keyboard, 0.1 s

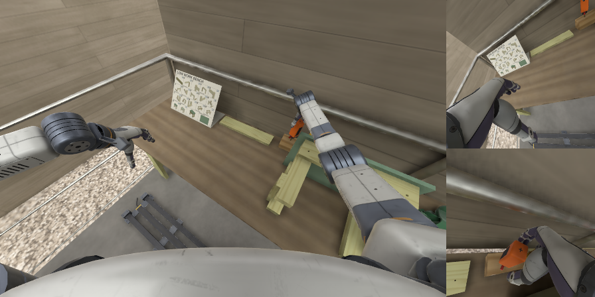R 422 567 622, -5 99 9, 90 1 43, 73, tips 15 3 124, 23 91 125, 6 91 125, -10 40 66, -21 39 59. L -292 432 324, 0 100 0, -25 0 -97, 96, tips 15 12 123, 21 -106 124, 4 -107 125, -13 -107 121, -28 -104 102. Base. Head 0 52. Camera 786, 0 79 62, 100 0 0

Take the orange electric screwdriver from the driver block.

R> d1 f12 w2 L> x1
